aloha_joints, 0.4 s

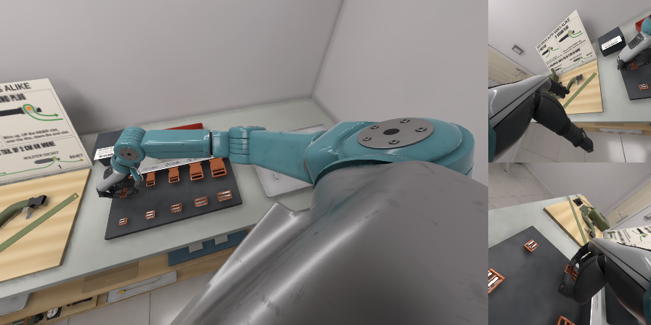R joints 60 15 -61 73 56 -56 -11, 568 -6 28, 5 1 -100, 55 84 4, 6, tips 18 32 106, 18 62 107, 7 44 63. L joints 52 36 -24 129 41 -115 44, 463 227 227, 0 0 -100, -100 0 0, 96, tips 15 12 123, 21 -106 124, 4 -106 125. Torso joints 329. Base. Head -49 52. Camera 111 -56 528, 41 -47 -78, -75 -66 0
[0.909, 0.634, -0.424, 2.253, 0.718, -2.008, 0.769, 1.00, 0.015, 0.012, 0.123, 0.021, -0.106, 0.124, 0.004, -0.106, 0.125, 1.048, 0.262, -1.060, 1.282, 0.982, -0.977, -0.197, 0.06, 0.018, 0.032, 0.106, 0.018, 0.062, 0.107, 0.007, 0.044, 0.063, 0.329, 0.000, 0.000, 0.000, -0.850, 0.899]

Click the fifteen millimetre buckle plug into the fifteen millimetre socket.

[0.908, 0.634, -0.423, 2.253, 0.718, -2.007, 0.769, 1.00, 0.015, 0.012, 0.123, 0.021, -0.106, 0.124, 0.004, -0.106, 0.125, 1.043, 0.262, -1.058, 1.260, 0.988, -0.958, -0.219, 0.00, 0.018, 0.035, 0.104, 0.019, 0.057, 0.105, 0.007, 0.044, 0.063, 0.329, 0.000, 0.000, 0.000, -0.850, 0.899]
